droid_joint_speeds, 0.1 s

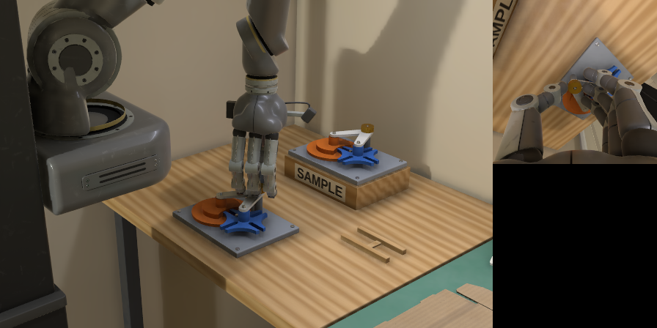R joints 24 44 41 127 -67 42 -168, 447 76 76, -7 -5 -100, -79 -60 8, 27, tips 0 -25 175, 30 24 178, 0 25 178, -30 24 178. Torso joints 831. Base. Camera -360 -906 674, 57 72 -41, 78 -62 -1

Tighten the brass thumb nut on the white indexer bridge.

[0.00, 0.00, 0.00, 0.00, 0.00, 0.00, 0.00, 0.95, 0.000, 0.000, 0.000, 0.000, 0.000, 0.000, 0.000, 0.017, -0.003, 0.000, 0.016, -0.003, 0.000, 0.000, 0.000, 0.00]
